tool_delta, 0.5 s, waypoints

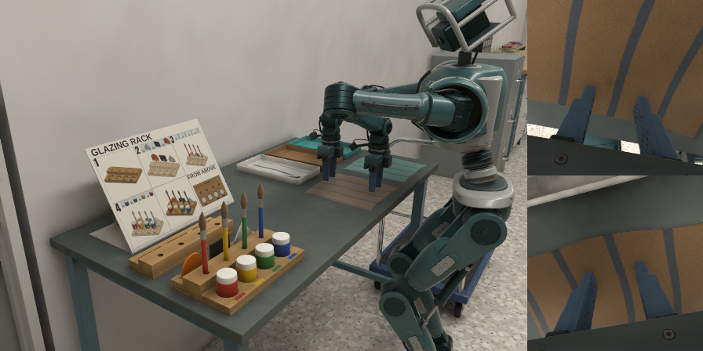R 233 580 1561, 0 100 0, 59 0 81, 39. L 375 578 1450, 0 100 0, 59 0 81, 40. Base. Camera 614, 0 35 94, 100 1 0

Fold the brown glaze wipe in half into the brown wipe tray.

R500500521500500500500 L501499520500500500500 B500500500
